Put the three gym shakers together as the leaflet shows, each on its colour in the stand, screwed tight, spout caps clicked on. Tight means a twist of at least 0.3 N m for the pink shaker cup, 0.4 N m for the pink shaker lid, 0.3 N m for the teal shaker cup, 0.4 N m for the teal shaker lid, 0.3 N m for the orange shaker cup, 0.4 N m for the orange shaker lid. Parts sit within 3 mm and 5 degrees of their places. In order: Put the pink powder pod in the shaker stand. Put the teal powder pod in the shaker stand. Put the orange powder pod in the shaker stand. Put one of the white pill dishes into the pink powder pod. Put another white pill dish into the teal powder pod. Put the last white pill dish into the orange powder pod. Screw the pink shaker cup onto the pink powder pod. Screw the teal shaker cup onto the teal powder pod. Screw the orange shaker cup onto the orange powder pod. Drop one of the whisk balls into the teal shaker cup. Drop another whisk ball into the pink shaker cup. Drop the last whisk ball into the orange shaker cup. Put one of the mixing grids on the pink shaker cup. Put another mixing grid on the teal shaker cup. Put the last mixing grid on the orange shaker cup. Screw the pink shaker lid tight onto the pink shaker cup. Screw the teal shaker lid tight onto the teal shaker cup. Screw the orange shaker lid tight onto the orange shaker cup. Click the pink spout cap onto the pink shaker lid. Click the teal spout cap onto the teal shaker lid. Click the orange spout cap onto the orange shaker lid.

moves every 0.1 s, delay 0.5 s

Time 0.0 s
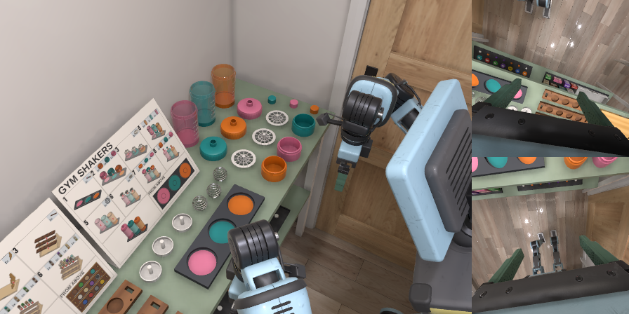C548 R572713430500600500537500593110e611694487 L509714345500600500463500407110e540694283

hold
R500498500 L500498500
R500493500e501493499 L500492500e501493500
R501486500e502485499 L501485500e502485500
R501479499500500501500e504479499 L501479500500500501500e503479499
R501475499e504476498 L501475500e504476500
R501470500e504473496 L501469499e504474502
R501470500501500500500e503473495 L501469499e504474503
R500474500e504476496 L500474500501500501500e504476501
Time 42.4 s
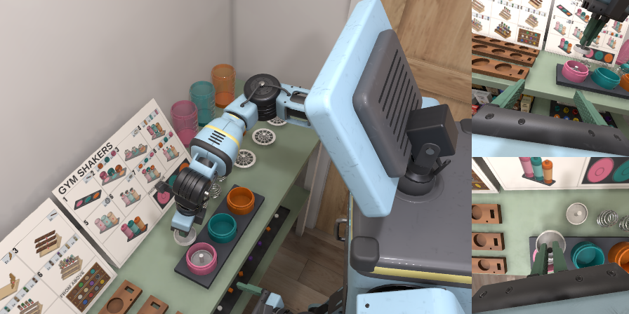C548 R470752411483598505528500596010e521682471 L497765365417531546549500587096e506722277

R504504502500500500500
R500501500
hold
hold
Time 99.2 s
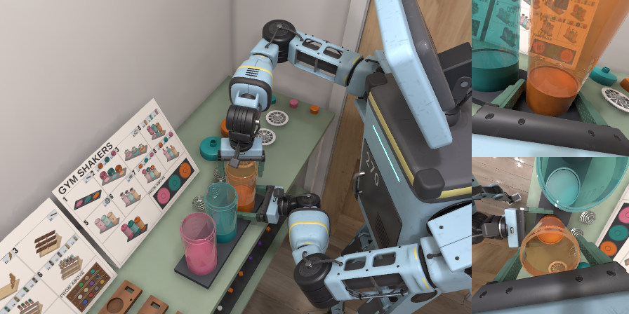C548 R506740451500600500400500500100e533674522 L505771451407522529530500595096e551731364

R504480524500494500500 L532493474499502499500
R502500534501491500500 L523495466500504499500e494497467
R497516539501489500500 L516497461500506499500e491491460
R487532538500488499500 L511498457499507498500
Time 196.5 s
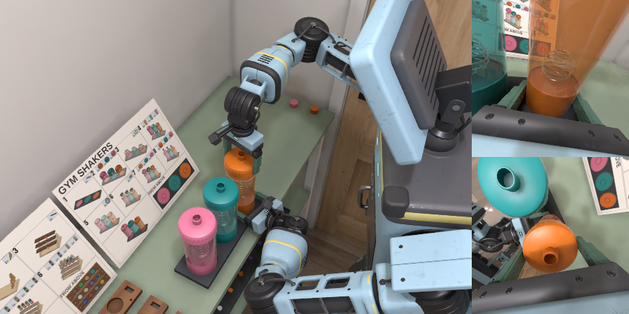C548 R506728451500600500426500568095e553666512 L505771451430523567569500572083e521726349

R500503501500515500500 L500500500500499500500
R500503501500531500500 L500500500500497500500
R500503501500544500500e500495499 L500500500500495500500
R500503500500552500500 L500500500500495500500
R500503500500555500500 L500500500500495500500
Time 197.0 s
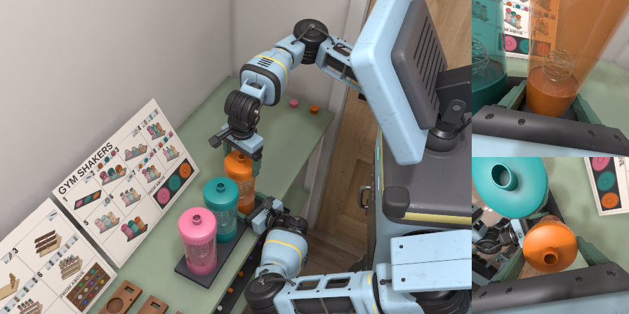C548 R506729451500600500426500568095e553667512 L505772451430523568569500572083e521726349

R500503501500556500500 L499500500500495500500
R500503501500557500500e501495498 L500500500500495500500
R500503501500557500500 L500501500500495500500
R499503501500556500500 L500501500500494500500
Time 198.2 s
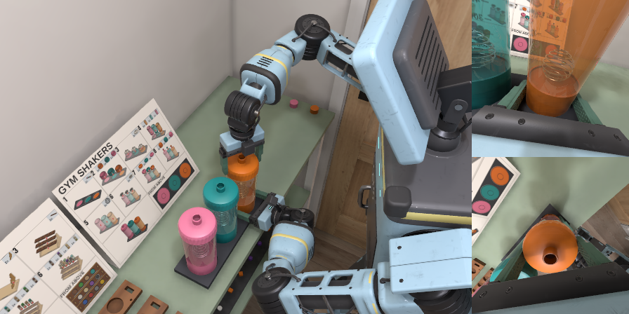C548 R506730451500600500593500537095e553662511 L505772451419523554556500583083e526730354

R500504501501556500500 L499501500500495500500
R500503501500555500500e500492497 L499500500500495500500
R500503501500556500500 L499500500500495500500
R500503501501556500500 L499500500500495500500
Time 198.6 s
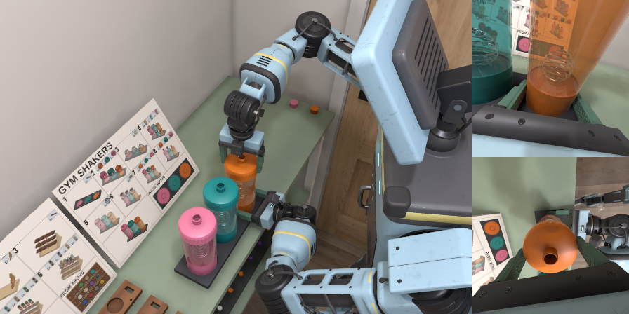C548 R506730451500600500590500456095e553660510 L505771451415523548549500587083e528731357

R500504501501556500500 L499500500500494500500
R500504501500556500500e500492496 L499500500500494500500
R500504501500556500500e500490495 L500500500500495500500
R500504501500556500500 L500500500500495500500
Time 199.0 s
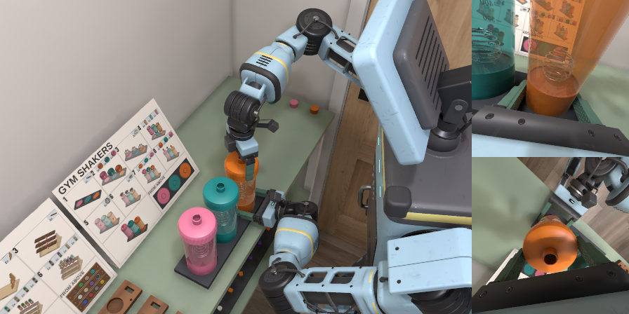C548 R506730451500600500530500404095e553657509 L505772451412523542543500590083e530732359

R500504501500556500500 L500500500500495500500
R500504501500556500500 L500500500500495500500
R500503501500554500500 L499500500500495500500
R500503500500548500500e500490494 L499500500500495500500
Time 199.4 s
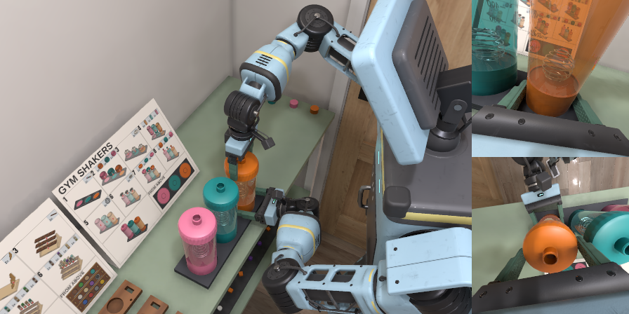C548 R506730451500600500450500413095e554654508 L505772451409523535536500593083e532734362

R500503500500539500500 L499500500500496500500
R500503500500528500500 L499500500500497500500
R500503501500518500500
R500503501500510500500
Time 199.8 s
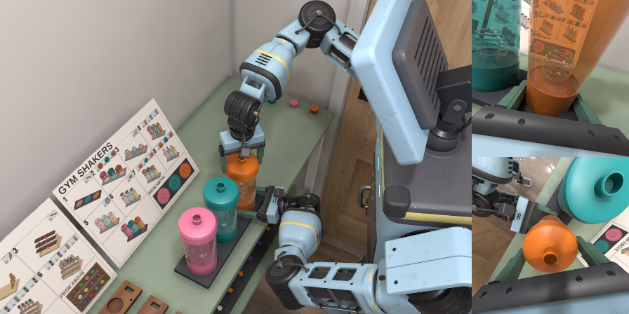C548 R506730451500600500402500478095e554651506 L505772451407523529530500595083e535735365

hold
R500503501500505500500
hold
hold
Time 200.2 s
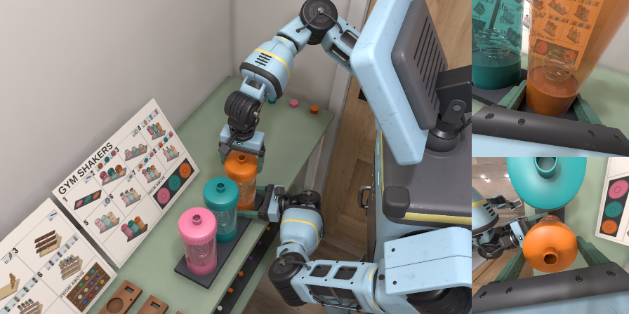C548 R506731451500600500406500534095e554647504 L505772451406523525525500597083e536735367

R500500500500500500500
hold
hold
hold
R500500500500502500514 L500500500500498500514
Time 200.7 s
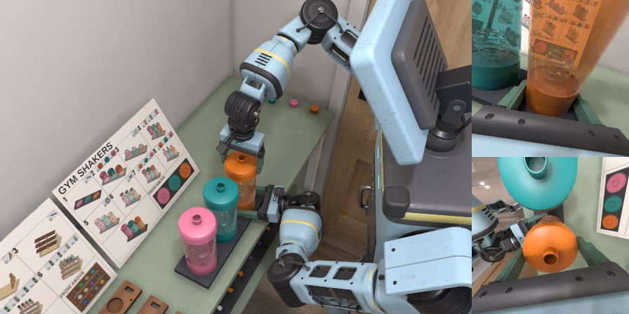C548 R506731451500600500408500539095e554647504 L505772451406522527527500596083e536735366

R500500500500502500509 L500500500500498500513
hold
hold
L501501499
R500496500500503500500 L507500498
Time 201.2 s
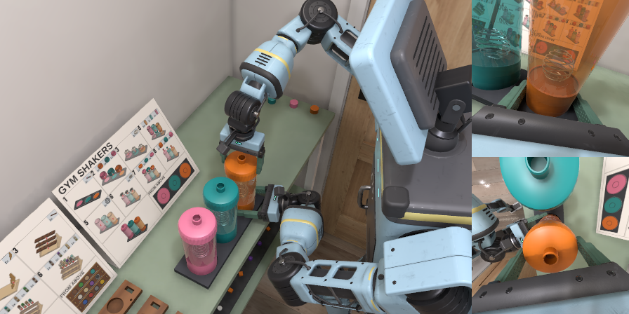C548 R506730451499600500407499538095e554647504 L505771451406522525526500597083e536735367

R500489500500504499500 L515497496
R500478500 L526494493
R501471500 L534492491
R501473500 L538492491
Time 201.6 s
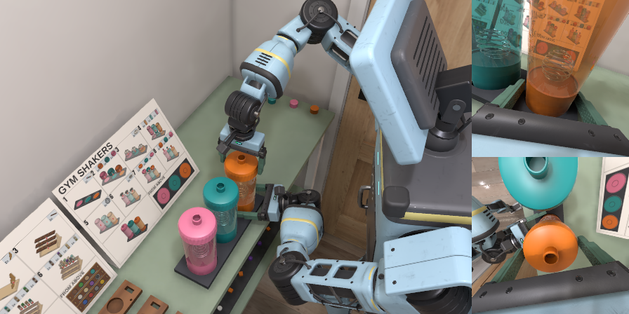C548 R506730451499600500408499539104e554647504 L505771451405522524524500597096e537735368

R500480500 L538492491e514513497
R499489500 L531493492e518517494
L522494494e517516493
L512497497e511510496
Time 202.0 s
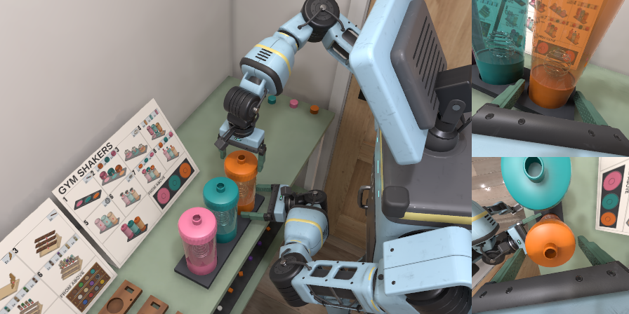C548 R506725451500600500410500543104e555644504 L511770449405522523524500597096e537737367

hold
R500500500 L500500500
hold
hold
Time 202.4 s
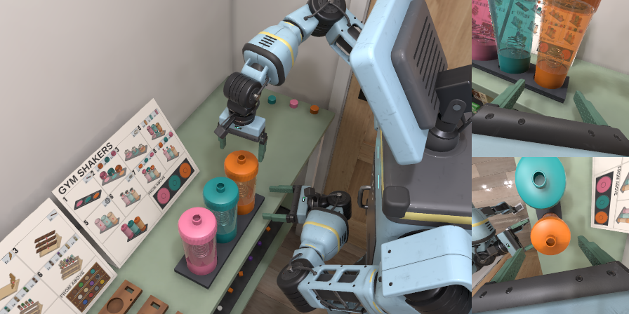C548 R506716451500600500410500543104e558641504 L528766445405523523524500597096e545743365

B501504500
B504511499
B508519499
B511526499
B512528499
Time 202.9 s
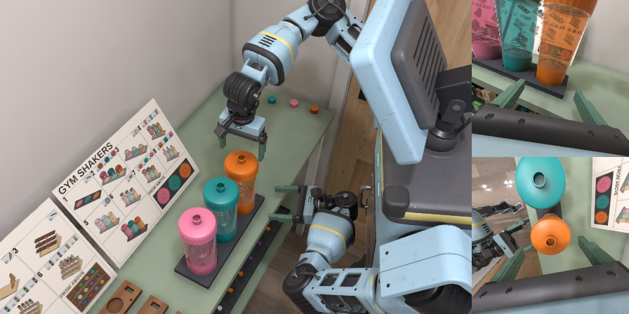C548 R506716451500600500410500543104e558641504 L530766445405522523524500597096e546744364

B510526499
B508520499
B505512499
hold
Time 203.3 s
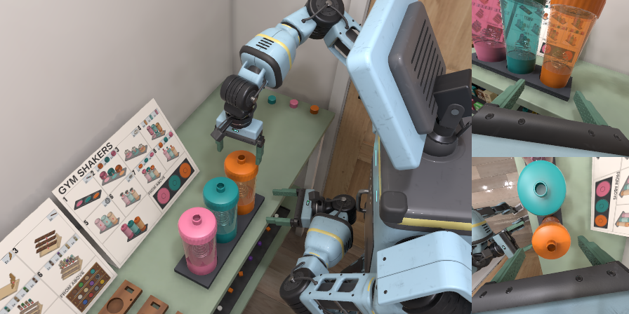C548 R503716446500600500410500543104e556641501 L527765440405522523524500597096e543744361

hold
hold
hold
hold
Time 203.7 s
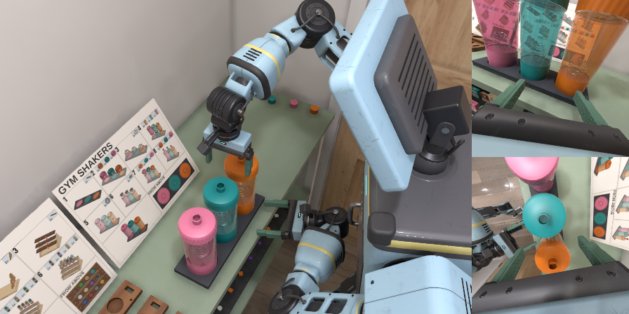C548 R497716437500600500410500543104e549641491 L520766431406522524525500597096e537744351

hold
hold
hold
R503495506500498500500
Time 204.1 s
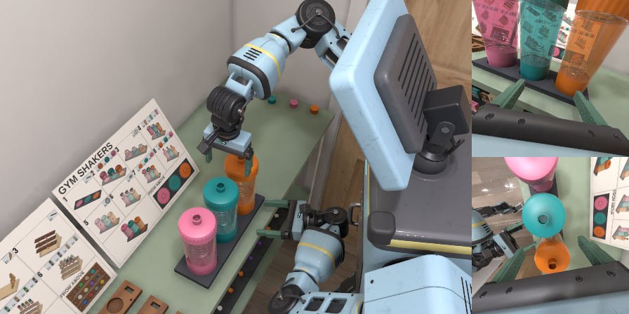C548 R497716437500600500410500543104e549641490 L520766431406522524525500597096e536744350

R507491515500496500500
R514495530500492500500
R521503545500489500500
R525511554500487500500
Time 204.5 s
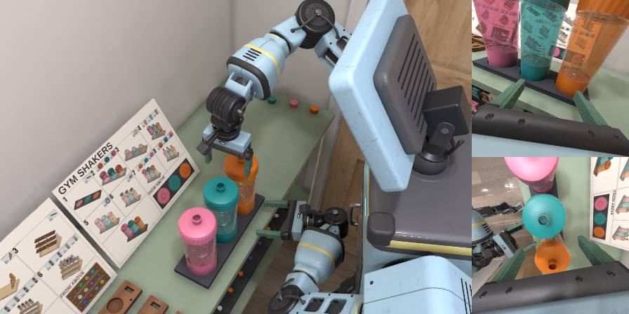C548 R497716437500600500410500543104e549641490 L520766431406522524525500597096e536744350

R526515557500486500500
R526518556500485500500
R526519555500485500500e544532534
R526520555501486500500e544538530
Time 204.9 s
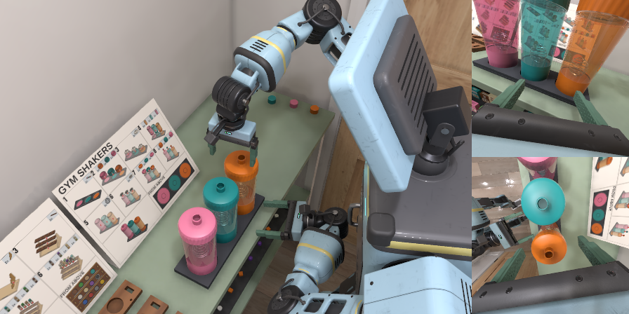C548 R501714446500600500406500535104e554641496 L520766431406522524525500597096e536744350

R526521556501486500500e546539525
R525523557501486499500e545535519
R525523556500486500500e546528513
R525524555500486500500e542527508
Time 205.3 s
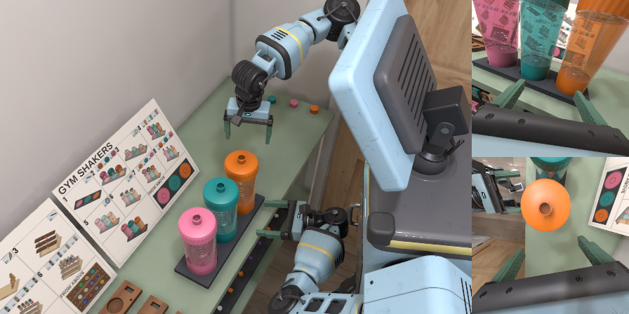C548 R512721470500600499401500514104e571650513 L520766431406522524525500597096e536744350

R526523556501485500500e541527505
R526523556501485500500e536523501
R526524556501486500500
R525523555501486500500
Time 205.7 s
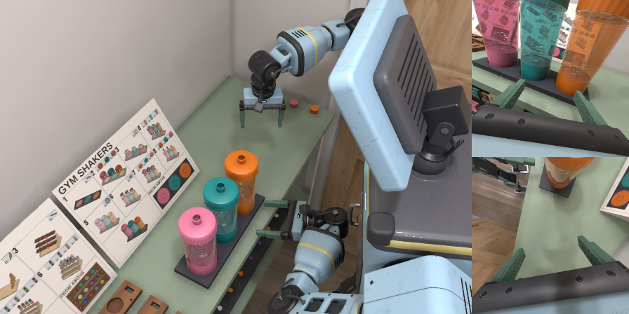C548 R523730495500600500400500493104e591666525 L520766431406522524525500597096e536744350

R526526555500486500500
R526525555500485500500
R526525554501485500500
R526526554501486500500
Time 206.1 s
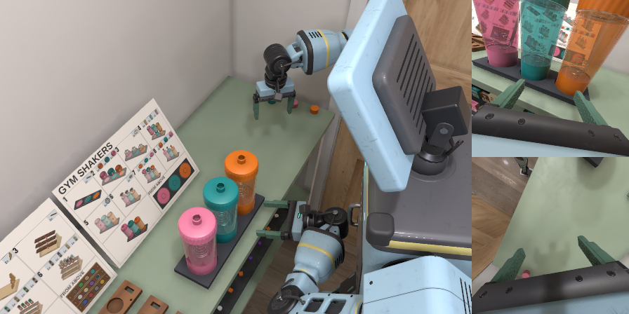C548 R534741519500600500404500472104e609677527 L520766431406522524525500597096e536745350

R525526554501486500500
R523527552501487500500
R520527547501488500500
R515524535501491501500
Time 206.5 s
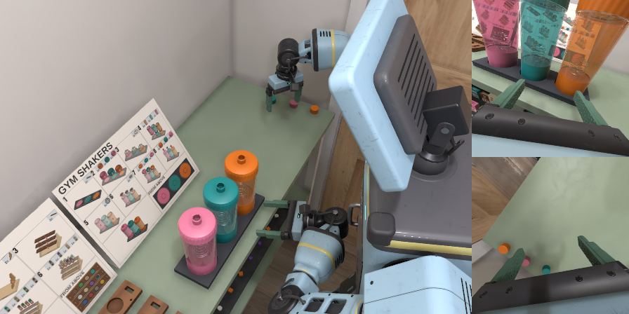C548 R545751543500600499412500452104e618682526 L520766431406522524525500597096e536744350

R509519522501494501500
R503511510
R500504503500499500500
R499500500
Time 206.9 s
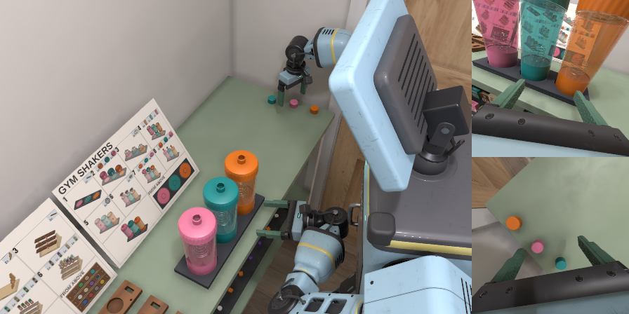C548 R556763565500600500423500436104e618683526 L520766431406522524525500597096e536744350

hold
hold
hold
hold
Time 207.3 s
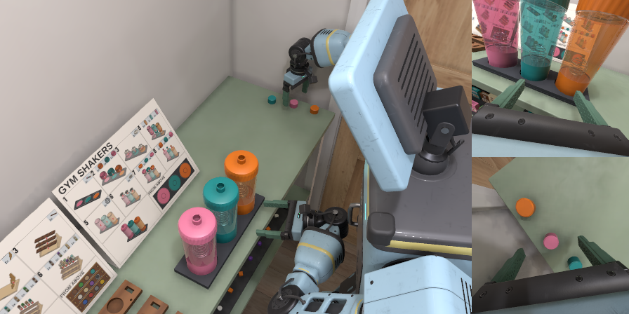C548 R560770574500600500428500430104e612683527 L520766431406522524525500597096e536744350

R499503500500500500460
R499507499500500500460
R499511499500500500460
R500514500500500500469
R500516500
R500515500
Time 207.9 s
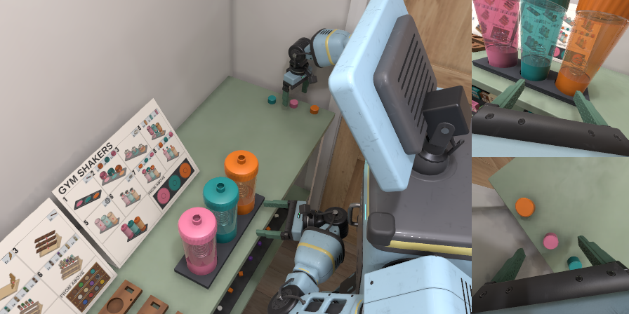C548 R559770574500600500429500430104e612683527 L520766431406522524525500597096e536744350

R500509500
hold
hold
R500500500500500500465
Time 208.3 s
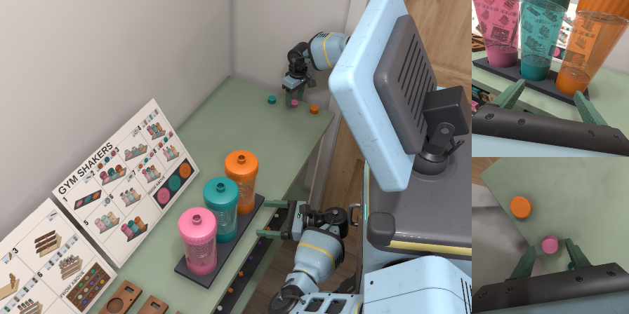C548 R559775574500600500429500430056e609683527 L520766431406522524525500597096e536744350

hold
hold
hold
R500498499
R499487498
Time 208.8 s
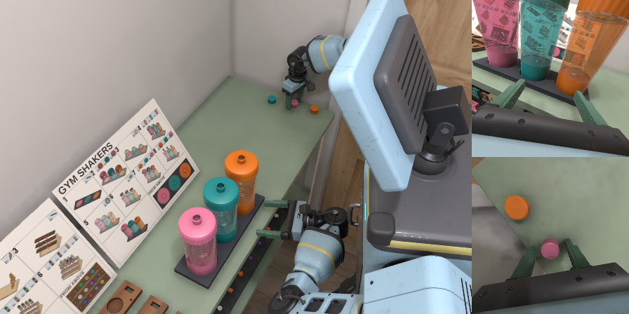C548 R559778574500600500429500430056e607684527 L520766431406522524525500597096e536744350

R497475494
R492463483
R487456472
R482455463
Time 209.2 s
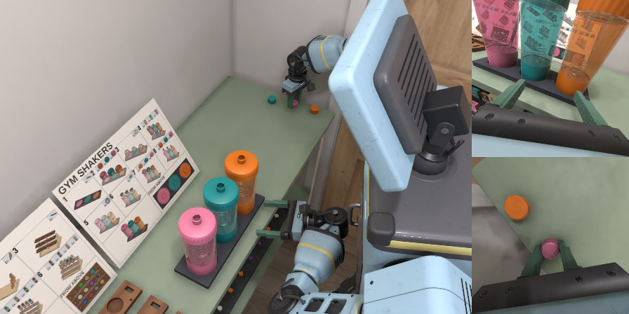C548 R559778574500600500429500430032e607684527 L520766431406522524525500597096e536744350

R478458456
R476464451
R475468447
R474471445
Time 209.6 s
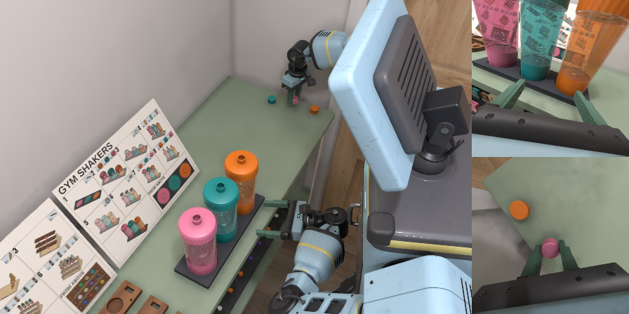C548 R557768570499600500429500430032e614683527 L520766431405522524525500597096e536744350

R475473444
R475475444
R474477443
R473478443
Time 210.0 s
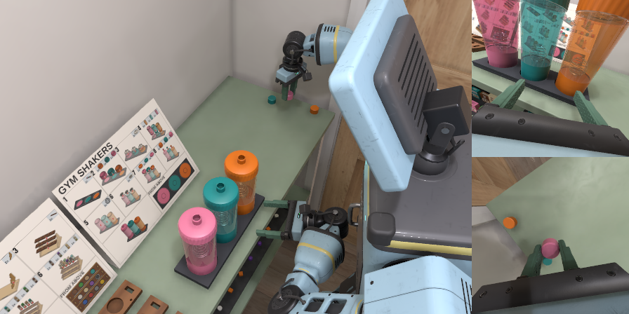C548 R549750552499600501429500430032e620682526 L520766431405522524525500597096e536744350

R473478443
R473478443
R472479442e456483496
R472480442e452480492
